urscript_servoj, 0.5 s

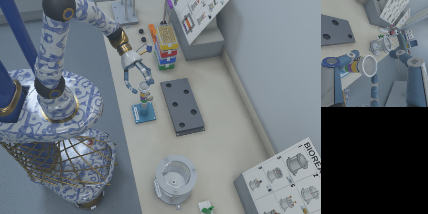R joints -33 14 16 133 110 -75 27, 418 67 1038, 57 -69 -45, -53 -73 44, 80, tips 0 -49 147, 41 24 147, -41 24 147. Torso joints 524. Base. Camera 459 -632 2013, 3 52 -85, 100 5 6
servoj([-0.5838, 0.2466, 0.2743, 2.3251, 1.9235, -1.3163, 0.4730])
rq_move(112)
set_thumb([0.000, -0.049, 0.147])
set_index([0.041, 0.024, 0.147])
set_middle([-0.041, 0.024, 0.147])
set_torso([0.524])
set_base([0.000, 0.000, 0.0000])

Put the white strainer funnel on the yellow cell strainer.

servoj([-0.5515, 0.1207, 0.2911, 2.2819, 2.0577, -1.2667, 0.2800])
rq_move(88)
set_thumb([0.000, -0.057, 0.147])
set_index([0.049, 0.028, 0.147])
set_middle([-0.049, 0.029, 0.147])
